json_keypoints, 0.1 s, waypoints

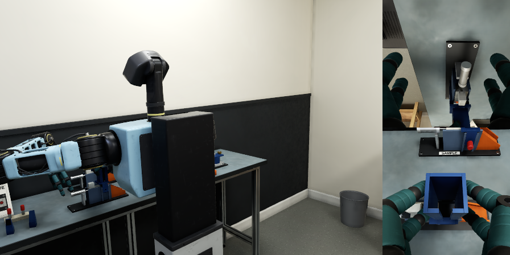R 514 38 157, 75 1 -67, 0 -100 -1, 33, tips 19 -25 131, 19 24 131, -19 24 130, -19 -25 131. L 478 232 131, 0 -26 -97, 100 0 0, 105, tips 19 60 131, 19 -60 131, -19 -60 131, -19 60 131. Base. Camera -825 547 579, 77 -62 -17, -63 -78 -4
{"right": {"points": [424.8, 37.0, 237.1, 514.2, 64.4, 157.2, 514.4, 11.4, 156.9], "thumb": [18.5, -24.8, 130.6], "index": [18.6, 24.5, 130.6], "middle": [-18.6, 24.5, 130.5], "ring": [-18.6, -24.9, 130.9]}, "left": {"points": [478.4, 262.9, 246.4, 540.7, 231.9, 130.5, 416.2, 231.8, 130.5], "thumb": [18.6, 60.3, 130.6], "index": [18.6, -60.4, 131.0], "middle": [-18.6, -60.3, 130.8], "ring": [-18.6, 60.0, 130.9]}, "base": [0.0, 0.0, 0.000]}

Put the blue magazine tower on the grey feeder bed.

{"right": {"points": [424.9, 37.6, 228.6, 514.3, 57.6, 148.8, 514.5, 19.1, 148.6], "thumb": [18.6, -1.1, 122.2], "index": [18.6, -13.8, 109.0], "middle": [-18.6, -13.7, 109.9], "ring": [-18.6, 12.7, 111.7]}, "left": {"points": [478.2, 263.6, 246.2, 540.2, 232.6, 130.3, 416.3, 232.4, 130.3], "thumb": [18.6, 60.2, 130.7], "index": [18.6, -60.3, 131.0], "middle": [-18.6, -59.8, 130.9], "ring": [-18.6, 60.0, 131.0]}, "base": [0.0, 0.3, 0.000]}
